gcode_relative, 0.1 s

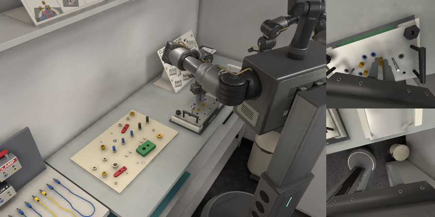R 428 -252 200, 0 0 -100, 50 -87 0, 44. L 500 99 75, 0 0 -100, 0 -100 0, 13. Base. Camera -552 832 1043, 70 -33 -63, -43 -90 0

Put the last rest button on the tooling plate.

T2 G91 G1 X-0.1 Y-0.6 Z-0.7 A0.0 B0.0 C0.0 S0.0
